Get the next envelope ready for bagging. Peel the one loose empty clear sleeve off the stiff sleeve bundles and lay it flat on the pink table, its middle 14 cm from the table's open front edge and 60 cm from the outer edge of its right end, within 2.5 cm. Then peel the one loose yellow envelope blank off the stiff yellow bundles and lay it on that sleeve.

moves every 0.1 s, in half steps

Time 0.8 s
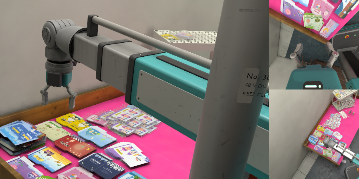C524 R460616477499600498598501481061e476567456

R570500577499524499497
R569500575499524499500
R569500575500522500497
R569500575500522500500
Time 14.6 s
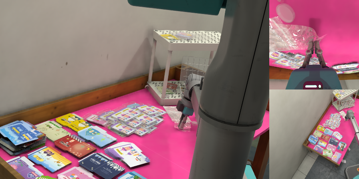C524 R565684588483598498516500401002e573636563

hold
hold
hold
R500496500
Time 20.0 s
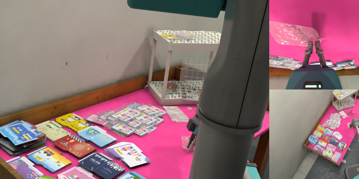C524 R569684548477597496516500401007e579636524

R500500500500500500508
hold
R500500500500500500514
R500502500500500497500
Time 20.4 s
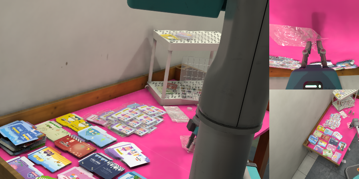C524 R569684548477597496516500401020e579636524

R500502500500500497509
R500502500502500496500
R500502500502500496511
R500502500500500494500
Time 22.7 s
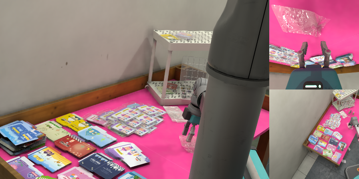C524 R563673550481598496520500402039e573625525

R414498523500484500500
R409498526499482501497
R409500526500482503500
R406500526500482503500
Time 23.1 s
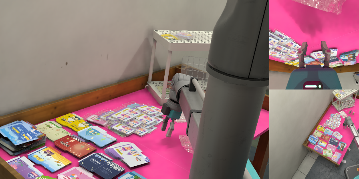C524 R543673555481598494533500406037e557625532

R406498526500484503500
R407498527499484501500
R409498526500484500500
R406498526501482501500
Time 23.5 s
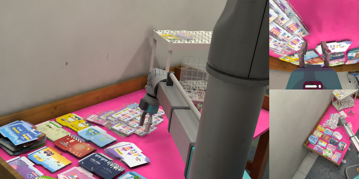C524 R523673561481598491544500410038e538625539

R407498524500482503503
R409500526499484501500
R409500526499484501503
R407500527499482501500
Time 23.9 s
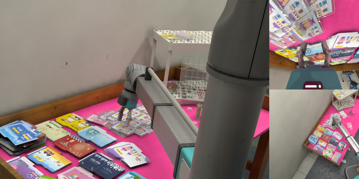C524 R502673566482598488556500417041e520625546

R407498527500482503500
R407498524501484501500
R407498524500484500500
R409500526499484501505
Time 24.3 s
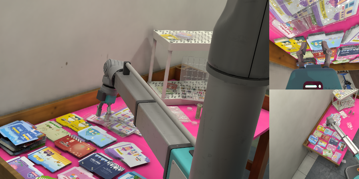C524 R482673572483597485566500425042e501625554

R409500526499482501503
R407498524499482501500
R410498524499484501500
R424498522501486501500
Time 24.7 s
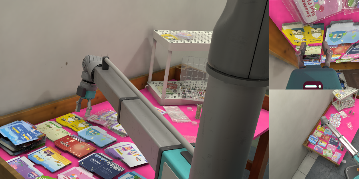C524 R463673577484597482575500434044e482625561

R444498517501490501500
R470498506
hold
R500500500500500500500
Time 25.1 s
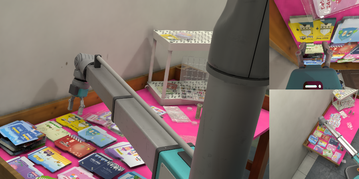C524 R457672578485597482577500436044e475625564

R501500501
hold
R501508499e501510501
R500526500e500526500
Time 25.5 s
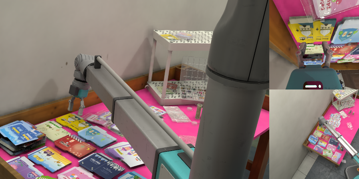C524 R457673579485597482577500436044e475626564

R500540500e500540500
R500544500e500544500
R500536500e500536500
R500520500e501520501
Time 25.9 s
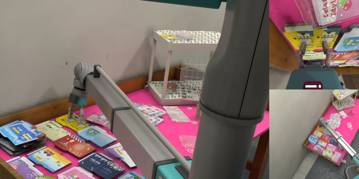C524 R457682579485597482577500436044e475634564

hold
hold
hold
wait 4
R500500500501500499500
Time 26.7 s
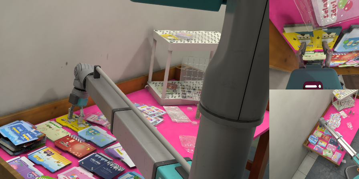C524 R457682579485597482577500436044e475635564

hold
R500500500501500499500
R500500500
R499500499501500499500
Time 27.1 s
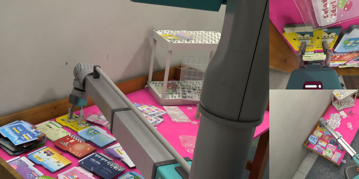C524 R457682579486597483577500436044e475635564

hold
R500500500501500499500
hold
R500500500501500499500
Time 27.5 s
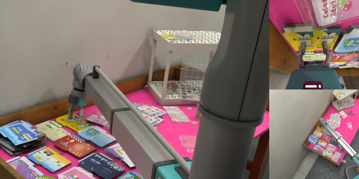C524 R457683579487598484577500436044e474635563

hold
R500500500501500499500
hold
R499500499501500499500
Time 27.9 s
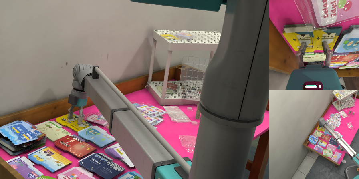C524 R457683579487598485577500436044e474635563

R499500499504500499500
hold
R500500500501500499500
R500500500500500500500
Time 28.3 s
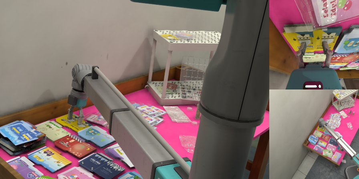C524 R457683578488598487577500436044e473635562

hold
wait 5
R497500500
R493500498500500497500
R490500498
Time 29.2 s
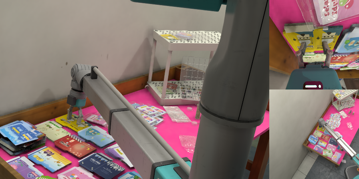C524 R456683578489598487577500436044e473635562

R492500497
R496500498
hold
hold
R499500501499500501500
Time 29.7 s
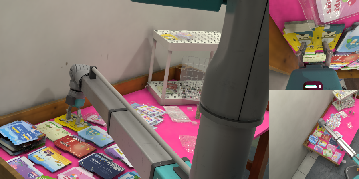C524 R455683578489598487577500436044e471635561

R497498503497500503496
R497498503497500503500
R497498503497500503493
R499498501497500503500
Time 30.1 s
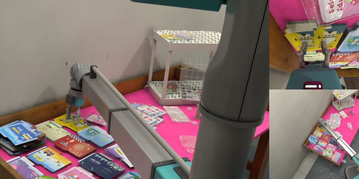C524 R455683579487598485577501436036e472635563

hold
R500500500
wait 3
R499500501497500500495
R497498503
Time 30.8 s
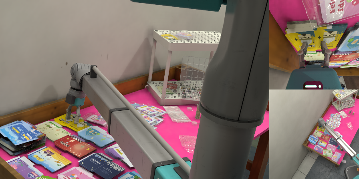C524 R454682579486598483577500436035e472635564

R496498504497500503490
R496500501497500503495
hold
R500500500
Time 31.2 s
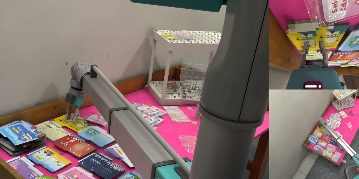C524 R454682579485597482577500436028e472635565

hold
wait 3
R499500501
R497498503500500500494
R496498504499500501500
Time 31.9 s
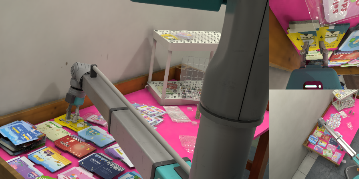C524 R453682580484597482577501436026e472635565

R496498504499500501490
R497500503
hold
hold
R496500501
